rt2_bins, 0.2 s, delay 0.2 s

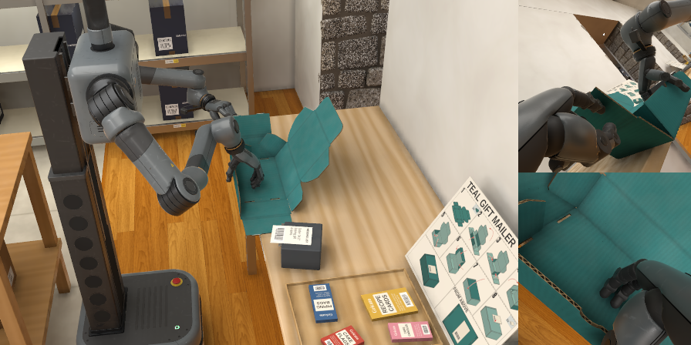R 422 -20 829, -29 -1 -96, 95 12 -29, 67, tips 17 4 124, 27 88 124, 6 86 124, -16 83 121. L 405 245 870, 43 -60 -68, -39 55 -74, 0, tips 34 -61 111, 29 -110 121, 6 -39 81, -13 -34 69. Base. Camera 320 -1680 2021, 8 81 -57, 99 -12 -3

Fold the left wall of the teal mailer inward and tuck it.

0 128 128 128 128 128 128 77 128 128 128 128 128 128 128 128 128 128 128 128 128 128 128 128 128 128 0 126 133 127 128 128 128 128 124 128 127 117 127 128 128 128
